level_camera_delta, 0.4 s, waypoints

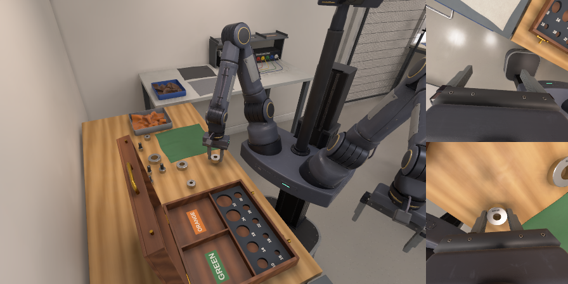R 27 736 866, 0 100 0, -96 0 27, 44. L 438 548 369, 0 100 0, -70 0 71, 110. Base. Camera 772, 1 60 80, 100 -2 0

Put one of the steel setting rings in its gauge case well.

R512447461500500500489 L500500500500500500500 B500500500
